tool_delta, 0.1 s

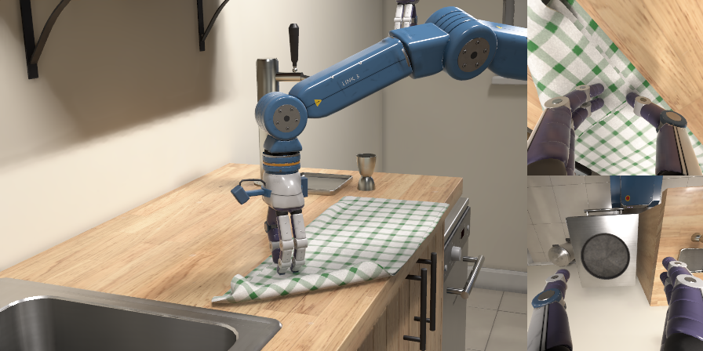R 375 114 1961, 0 100 0, -41 0 -91, 126, tips 0 -75 146, 12 74 147, -12 74 147. L 16 410 1122, -2 100 -2, -33 1 95, 30, tips 0 24 145, 12 -23 147, -12 -23 147. Camera 1340, -1 23 97, 100 4 0

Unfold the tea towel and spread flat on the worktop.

R500500500 L500500502500500500492t500496500i500505500m500505500
